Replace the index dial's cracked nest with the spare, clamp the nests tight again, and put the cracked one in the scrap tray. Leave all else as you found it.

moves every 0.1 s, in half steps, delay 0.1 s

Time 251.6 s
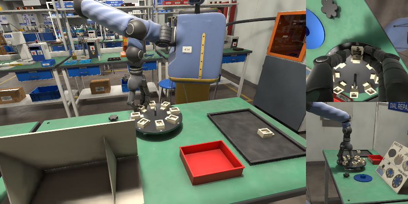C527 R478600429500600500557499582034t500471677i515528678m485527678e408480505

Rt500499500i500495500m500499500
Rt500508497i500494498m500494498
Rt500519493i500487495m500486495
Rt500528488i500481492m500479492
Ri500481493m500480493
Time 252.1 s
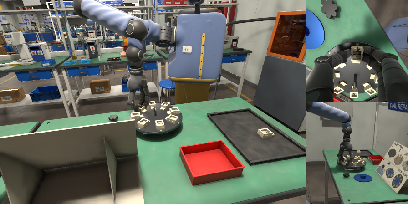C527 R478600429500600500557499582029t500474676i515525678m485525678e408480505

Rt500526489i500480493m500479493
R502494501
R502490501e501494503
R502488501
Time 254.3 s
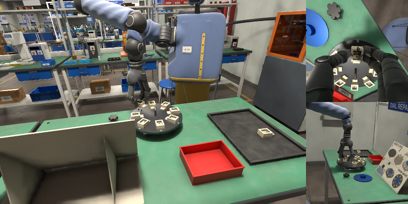C527 R478592428500600500557499582028t500475676i515525677m485525678e409475507

R536446465500492500500
R548458448500490500500
R554476439500488500500
R559486439500486500500e554486439
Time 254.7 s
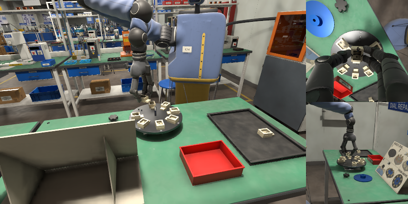C527 R484582421500600500553500585028t500475676i515525677m485525678e416469502

R559492439500488500500
R557496438498488499500
R557502438498488499500
R557502438498488499500e559502443
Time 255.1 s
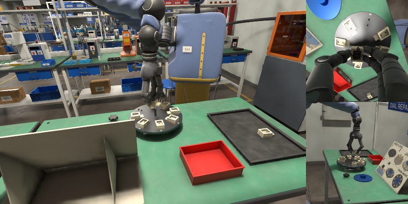C527 R496580408500600501544499590028t500475676i515525677m485525678e428467488

R559502437499488502500
R559502437497488501500
R559502437498488499500
R555502437498488499500
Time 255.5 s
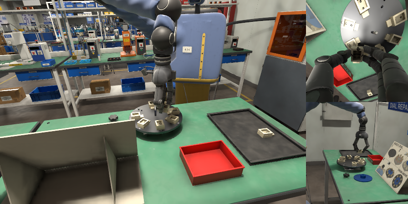C527 R508582394500600501536499593028t500475676i515525677m485525678e442467476

R555502437498486499500
R557502438498486499500e569508452
R559504439498488499500
R559504437497488501500
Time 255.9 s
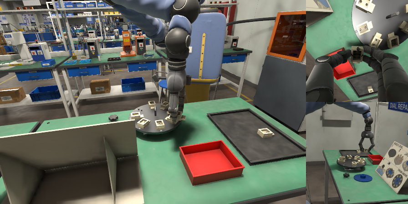C527 R519583380500600501527499596028t500475676i515525677m485525678e456468466

R559504437497488501500
R559504437498488499500
R555512437498488499500
R549528442498488499500
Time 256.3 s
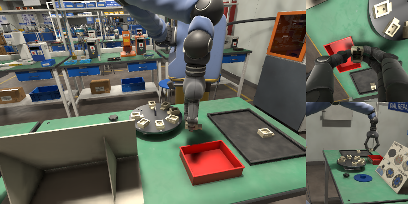C527 R531584366500600501519499598028t500475676i515525677m485525678e473471456

R546540445497490501500
R545550449497490501500e571544461
R538560459497492501500
R522570477
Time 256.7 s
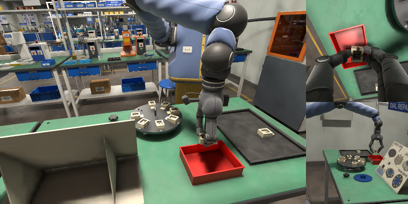C527 R541592354500600501511499599028t500475676i515525677m485525678e488478448

R509570492498498499500
R500558500
R499536502
R503516503
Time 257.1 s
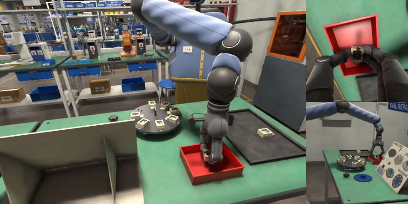C527 R543606351500600501508499600028t500475676i515525677m485525678e492487443

Rt500525490m500479492
R502496501
R500496500498500499500
hold
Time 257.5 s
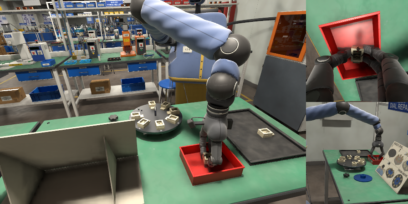C527 R544609351500600501508499600028t500475676i515525677m485525678e491489443

hold
hold
hold
R503500503
R501502503
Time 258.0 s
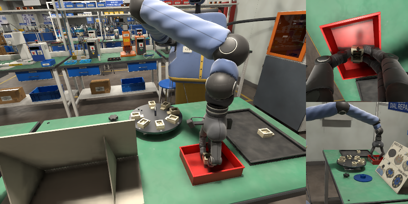C527 R544609351500600500508500600028t500475676i515525677m485525678e491489443

R501504503
R501504503
R503504503
R503504503
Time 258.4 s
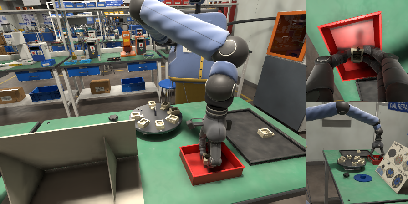C527 R543610351500600500508500600028t500475676i515525677m485525678e490489443

R501504503
R501502503
R501502503
R503504503
